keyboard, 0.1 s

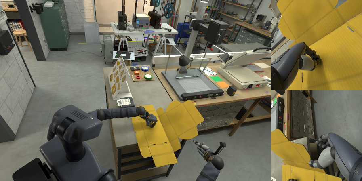R 484 878 555, -43 34 84, 77 62 14, 61, tips 15 10 124, 21 85 125, 4 86 125, -12 87 122, -27 88 109. L 201 983 756, 1 100 1, -94 1 -34, 0, tips 14 -48 121, 22 -49 125, 7 -49 125, -12 -51 122, -27 -53 110. Base. Camera 1860, 5 63 77, 100 -8 0

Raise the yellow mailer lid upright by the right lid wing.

R> d6 r3 w4 i1 e1 j3 x1 middle 0 -1 0 little 0 -1 0
